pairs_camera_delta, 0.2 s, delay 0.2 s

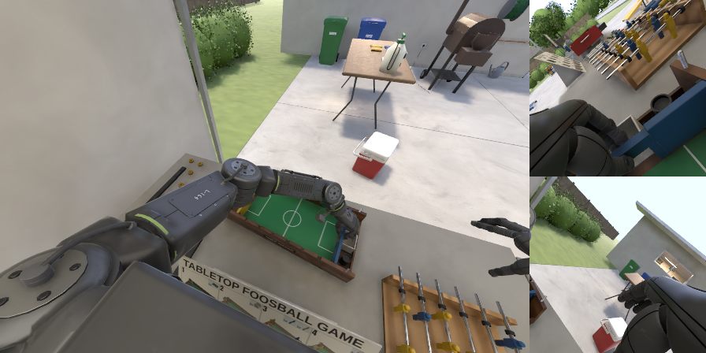R 478 152 380, 2 30 95, 3 -95 30, 81, tips 13 -10 103, 18 89 104, 3 89 105, -11 90 102, -24 88 86. L 282 209 636, 4 72 69, -89 -29 36, 5, tips 14 -29 105, 21 -46 106, 6 -47 106, -8 -36 47, -18 -35 43. Base. Camera 680, 0 -66 -75

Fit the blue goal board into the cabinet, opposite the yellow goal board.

R: position x=+0 y=+0 z=+0 rotation rx=+0.0 ry=+0.1 rz=-0.1 | L: position x=-1 y=+2 z=+3 rotation rx=+0.1 ry=+0.0 rz=+0.0 grip=-5 thumb thumb_x=+0 thumb_y=-5 thumb_z=-1 index index_x=-1 index_y=+2 index_z=-1 middle middle_x=+0 middle_y=+2 middle_z=-1 ring ring_x=+0 ring_y=+0 ring_z=+0 little little_x=+0 little_y=+0 little_z=+0 | base forward=+0 left=+0 turn_left=+0.0
